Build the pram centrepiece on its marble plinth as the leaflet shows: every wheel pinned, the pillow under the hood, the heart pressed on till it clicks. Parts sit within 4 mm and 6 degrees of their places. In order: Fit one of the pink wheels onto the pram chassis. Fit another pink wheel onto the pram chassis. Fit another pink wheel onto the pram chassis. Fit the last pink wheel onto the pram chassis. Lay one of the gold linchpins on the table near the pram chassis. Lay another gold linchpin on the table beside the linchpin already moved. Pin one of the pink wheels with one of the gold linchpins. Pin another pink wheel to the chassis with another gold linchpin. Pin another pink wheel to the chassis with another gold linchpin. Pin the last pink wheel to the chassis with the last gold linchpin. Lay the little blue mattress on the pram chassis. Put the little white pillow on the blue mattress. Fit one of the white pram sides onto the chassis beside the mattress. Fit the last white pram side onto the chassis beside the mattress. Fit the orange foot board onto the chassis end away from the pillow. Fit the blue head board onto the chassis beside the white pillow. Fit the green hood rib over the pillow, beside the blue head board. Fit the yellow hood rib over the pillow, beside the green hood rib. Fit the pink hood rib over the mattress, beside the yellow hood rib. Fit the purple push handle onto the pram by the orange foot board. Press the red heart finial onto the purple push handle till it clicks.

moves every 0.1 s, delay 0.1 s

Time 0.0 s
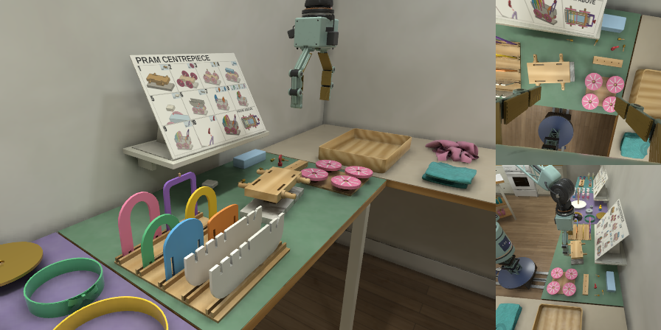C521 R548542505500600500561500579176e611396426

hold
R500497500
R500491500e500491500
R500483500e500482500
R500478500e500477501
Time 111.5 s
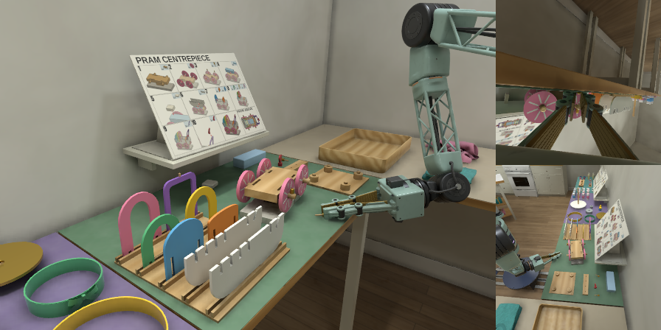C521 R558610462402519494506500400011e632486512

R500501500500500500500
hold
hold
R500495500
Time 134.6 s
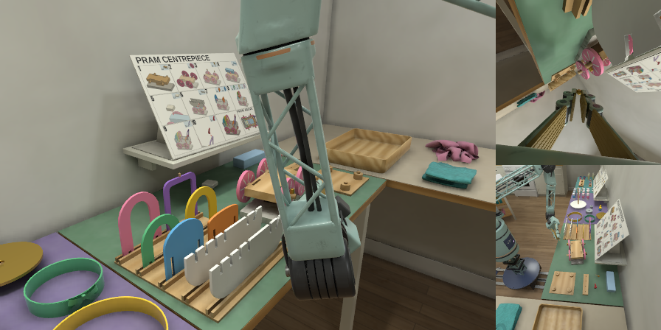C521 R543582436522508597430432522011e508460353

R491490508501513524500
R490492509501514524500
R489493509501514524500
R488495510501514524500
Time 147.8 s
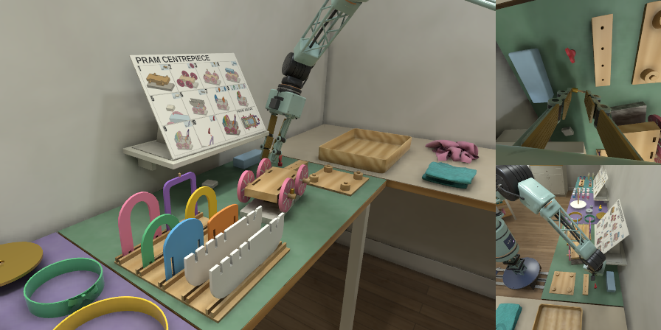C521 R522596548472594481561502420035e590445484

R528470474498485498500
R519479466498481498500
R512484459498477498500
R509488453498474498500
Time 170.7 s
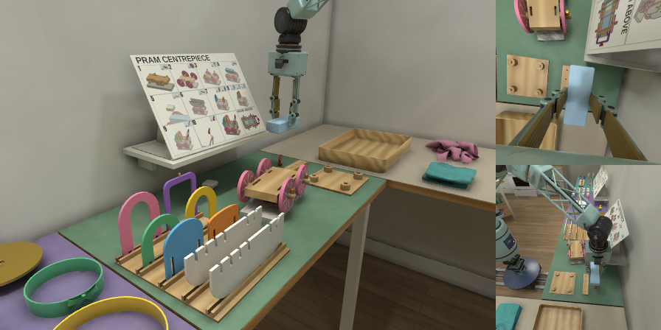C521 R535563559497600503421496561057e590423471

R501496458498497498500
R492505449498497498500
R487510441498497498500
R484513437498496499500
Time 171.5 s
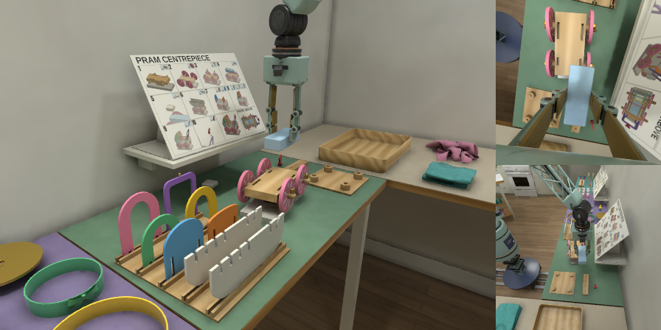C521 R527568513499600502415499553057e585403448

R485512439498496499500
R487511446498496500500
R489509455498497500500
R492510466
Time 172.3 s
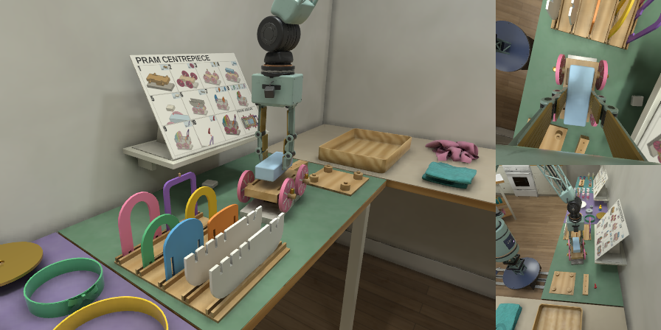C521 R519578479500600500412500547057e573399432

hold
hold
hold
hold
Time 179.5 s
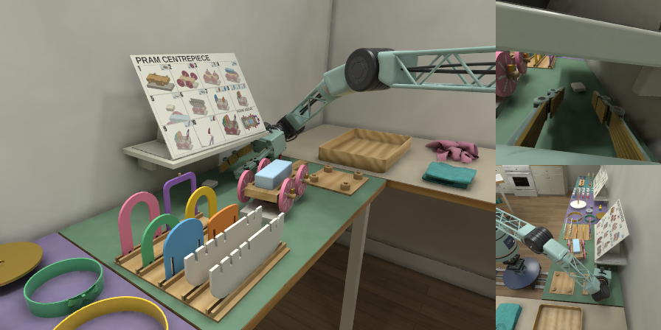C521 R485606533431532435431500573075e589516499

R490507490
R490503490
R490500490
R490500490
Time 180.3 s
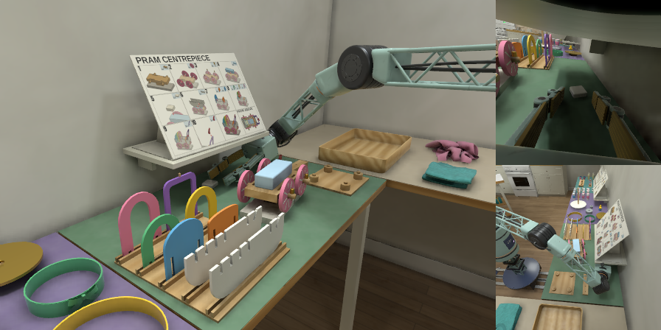C521 R476609524431532435431500573075e583514495

R490500490
R490501490
R492500492
R494500494
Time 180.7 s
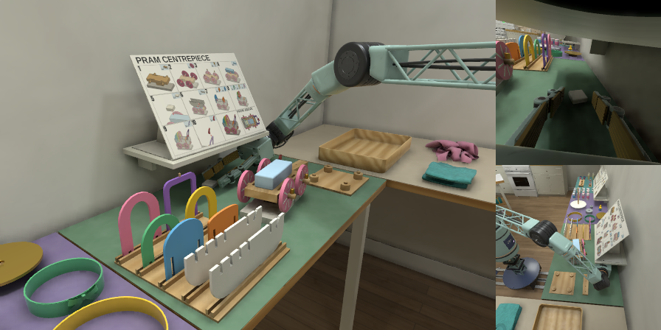C521 R472609521431532435431500573075e580512494

hold
hold
hold
R500500500500500500460
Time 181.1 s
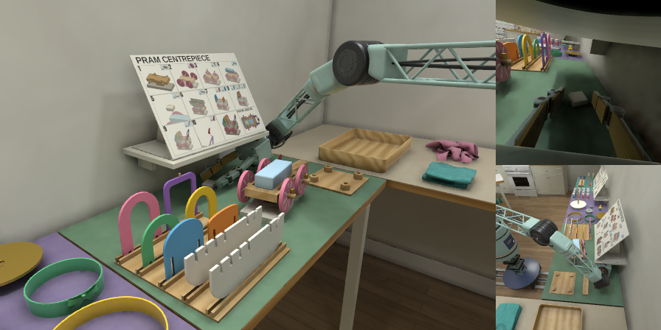C521 R471609519431532435431500573075e578511493

R500500500500500500460
R500500500500500500460
R500500500500500500465
hold
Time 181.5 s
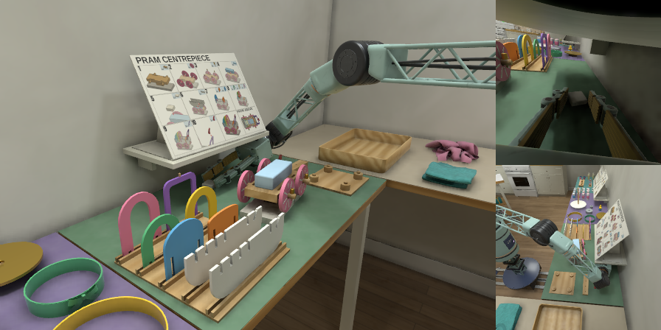C521 R470609519431532435431500573051e578511493

hold
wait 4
R503500503
R506500506
R509500509
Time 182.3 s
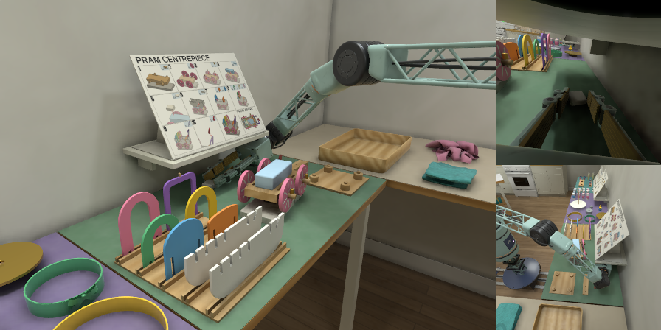C521 R471609520431533435431500573050e579511493

R510499509
R510500510
R510500510
R511501510
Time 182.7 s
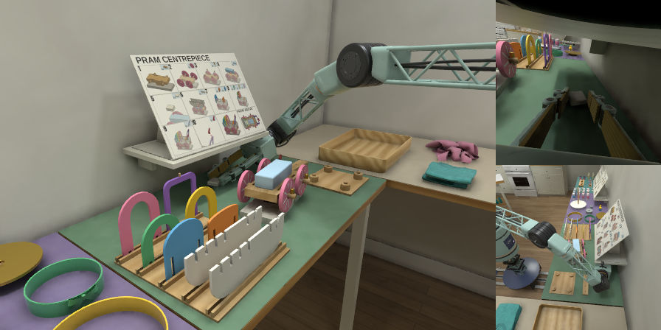C521 R475608524431533435431500573050e582513495

R511500510
R511500511
R510499510
R510499510
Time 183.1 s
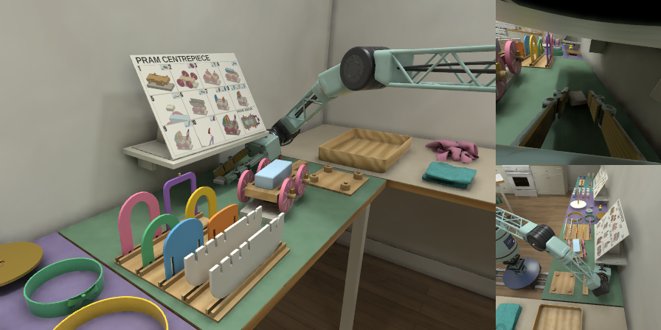C521 R480609528431533435431500573050e585515497

R510498510
R511493511
R512487511
R512483512501500500500
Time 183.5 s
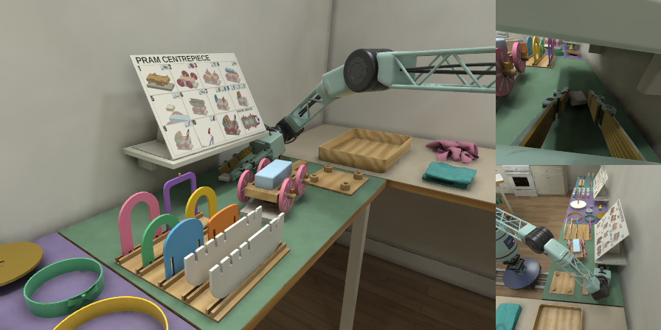C521 R485607533431532435432500573050e588516498

R512482514503499500500
R514481521506499499500
R517480527508498498500
R520481525508498498500
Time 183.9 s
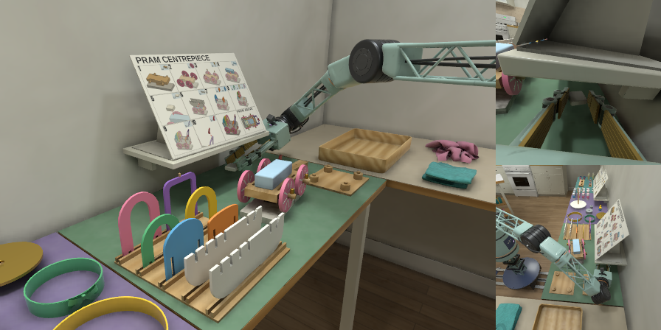C521 R489600538431535437431497573050e592510500

R521486518505499498500
R526493505500501497500
R533498494495502495500
R540498481490502494500
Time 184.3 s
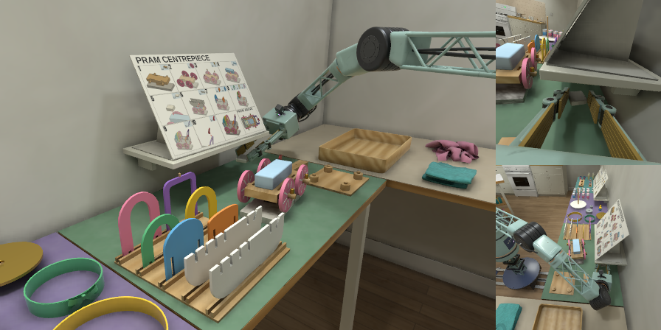C521 R501594545432541439431495573050e598502503

R545493471488501492500
R547485463488499492500
R545478459488497492500
R544476457488496492500
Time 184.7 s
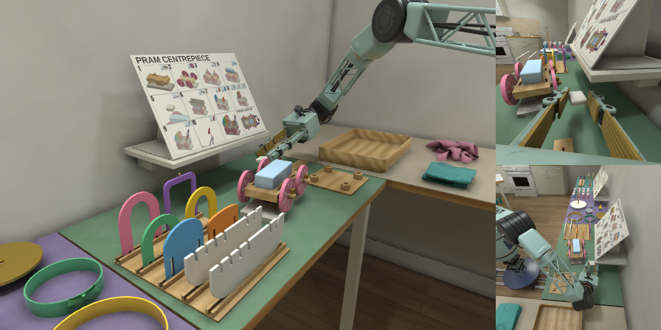C521 R519590532431536437437512576050e607483504

R544475457488496492500
R544475457489496493500
R545476457490496494500
R544477457491494494500
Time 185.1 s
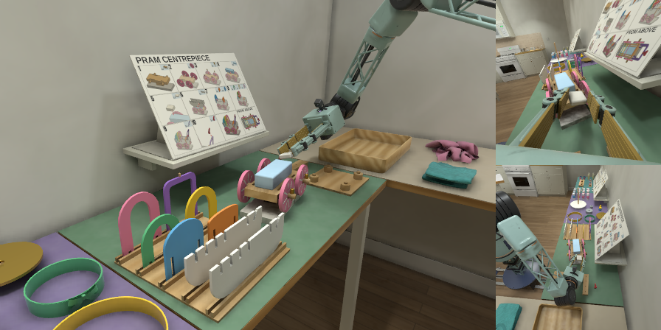C521 R538580514433532433440529574050e615462502

R543478456493491494500
R542480454497486493500
R540482453500482493500
R535486456504478493500
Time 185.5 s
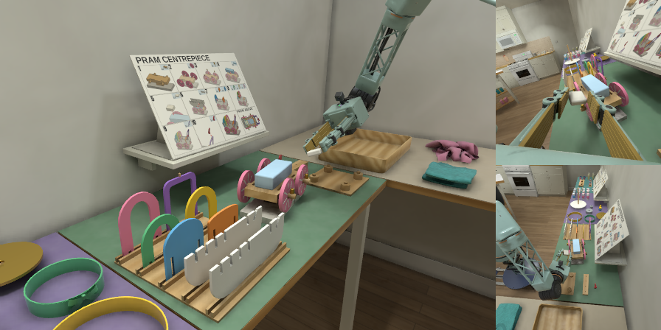C521 R555572495442533426436538567050e622446498

R530490460506474493500
R523494466508472493500
R517497472508473493500
R511498479507477494500
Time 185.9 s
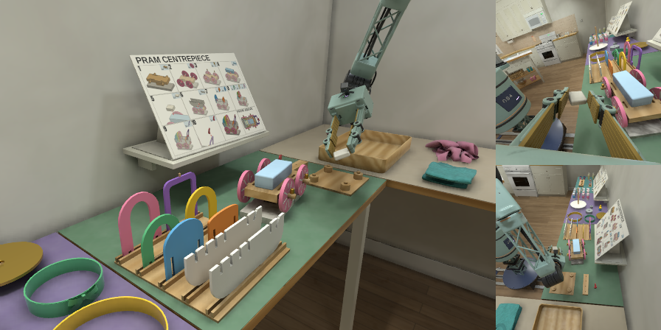C521 R567568479470544415421538548050e616433490

R507499485505481496500
R504500491503487497500
R502501495502492498500
R501501498501496499500
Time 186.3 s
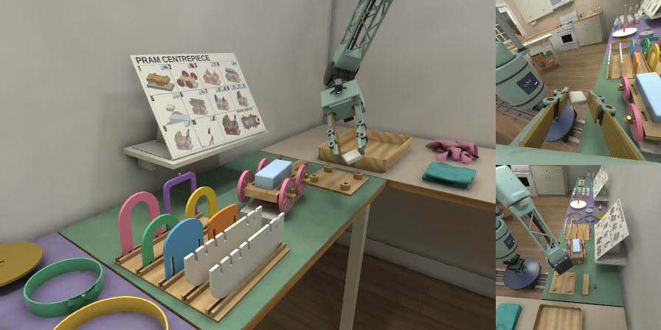C521 R570567473490551414414540533050e606428483

hold
hold
hold
R501500498501497500500
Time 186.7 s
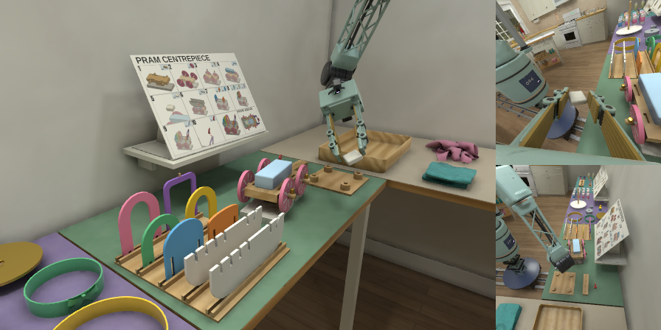C521 R570568473494552414414540530050e604428482

R502500495502493499500
R504500490504487498500
R505501486506480497500
R505502484507475496500
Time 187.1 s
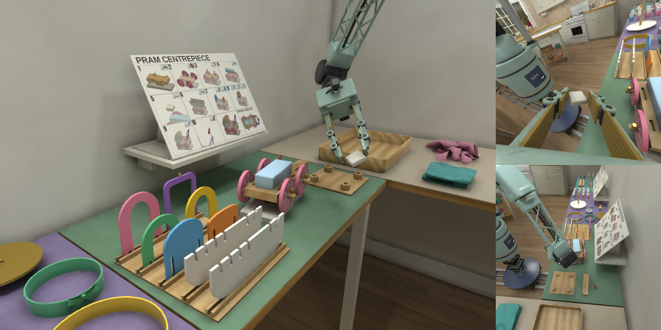C521 R572568470505554416411540521050e601427479

R505504484507472495500
R505504485506471494500
R505503485505471494500
R504502485505471494500
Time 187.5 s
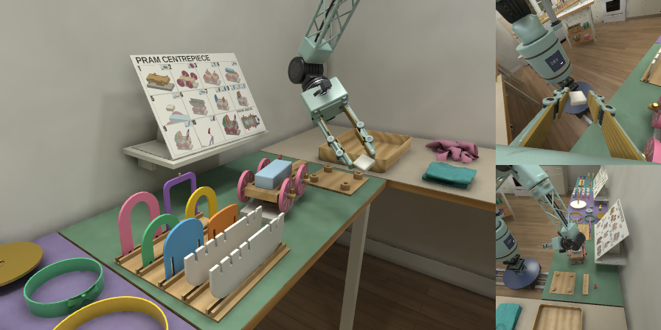C521 R574569463538560429411545491050e585424468

R504502484504471494500
R504503485503471493500
R504503486502471493500
R504503486501471493500
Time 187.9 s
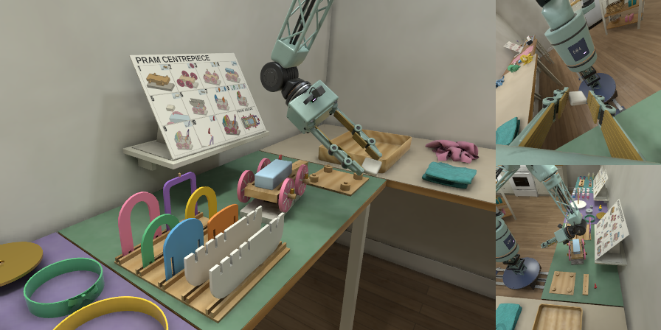C521 R576570457567558453425553459050e568423453

R504502485500472492500
R503502486499472492500
R503502486498472492500
R504502486498472491500
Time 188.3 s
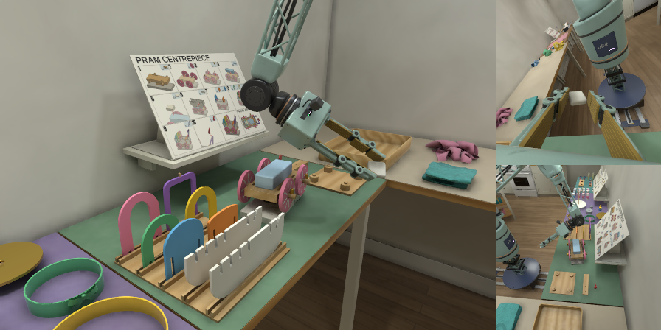C521 R578571451585549482453558434050e552424436

R503503487498472490500
R502503488497473490500
R501504489496474490500
R500504490496474490500
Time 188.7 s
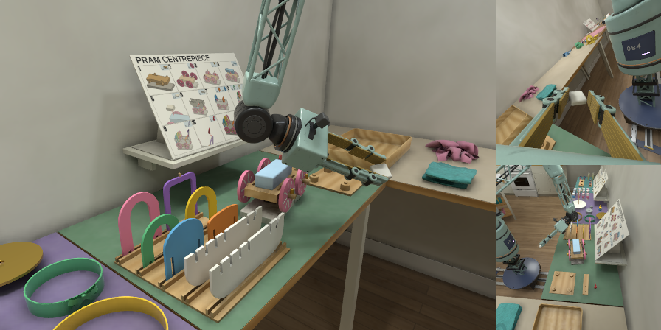C521 R579572446592537516490559420050e538429418

R498505490495474489500
R497506491495474489500
R496508492495475489500
R495509494494476488500
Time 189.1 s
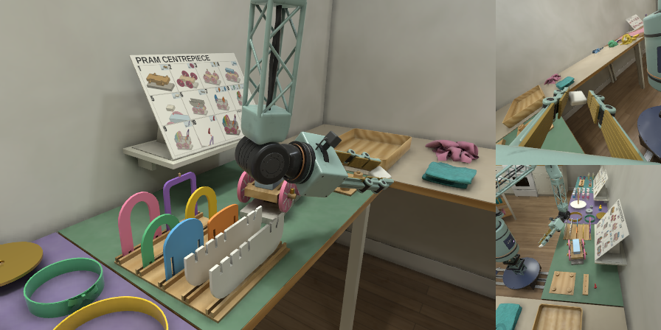C521 R579574442586526543525552419050e526436399

R492510495493476488500
R490512497493476488500
R488514498493476488500
R484518500492476489500
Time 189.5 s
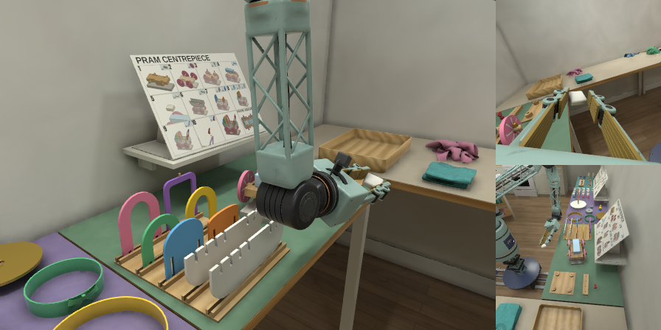C521 R576579441570517569560537429050e516446382

R480521503491476489500
R473526507490476490500
R468531511489477491500
R463535515488478493500
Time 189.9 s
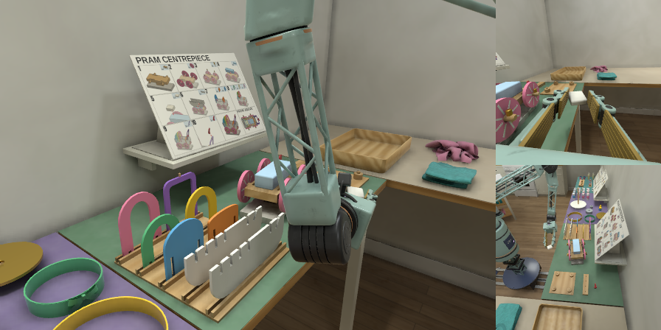C521 R565589443543517589588515455050e510457370

R463536516488479495500
R468531514489482497500
R474524510491485498500
R483517507494490499500
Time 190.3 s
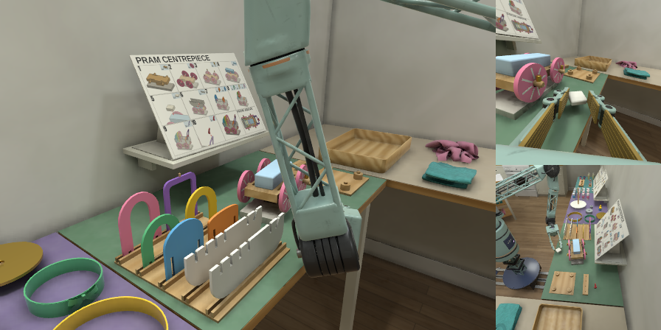C521 R553602448523526594597503475050e508464372

R490512504496494500500
R495510503498497500500
R498508502
R499505501499499500500
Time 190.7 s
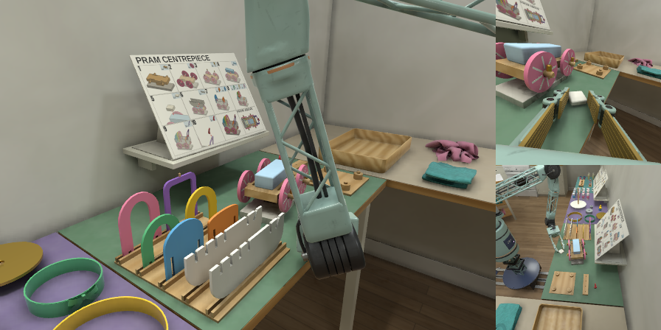C521 R547608450514532594599500485050e508466375

hold
hold
R500500500500500500500
hold
hold
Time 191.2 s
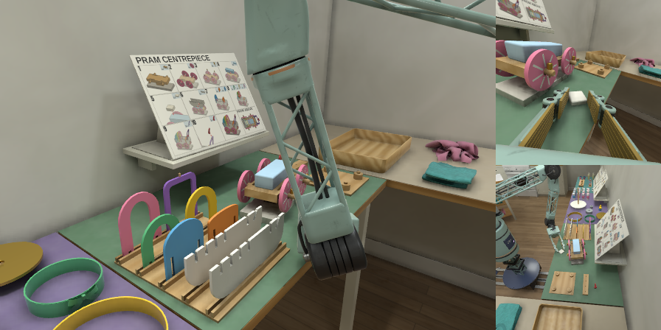C521 R547609450513532594599500486050e508467375

hold
R500500500500501500515
R500500500500500500514
R500500500500500500500
hold
